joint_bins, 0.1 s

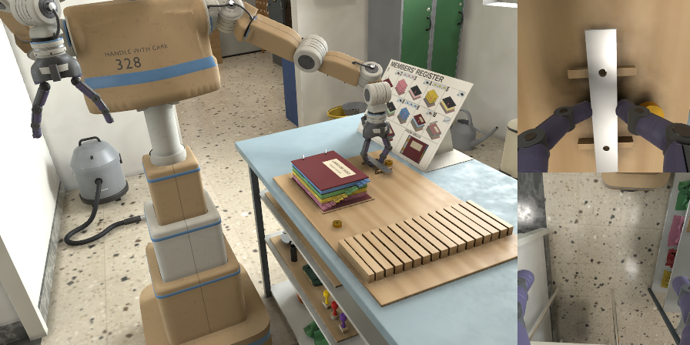R joints 127 8 -126 61 -84 45 45, 470 -216 395, 0 0 -100, 0 100 0, 126, tips 0 -74 146, 0 74 147. L joints 39 46 12 19 -55 -60 -82, 342 632 26, 0 0 -100, 2 100 0, 18, tips 0 18 145, 0 -16 146. Torso joints 653. Base. Camera 1420 -110 679, -85 26 -46, 34 93 -10

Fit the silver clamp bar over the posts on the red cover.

128 128 128 128 128 128 128 255 128 128 128 128 128 128 128 132 118 132 112 136 144 7 128 128 128 128 128 128 128 128 128 128
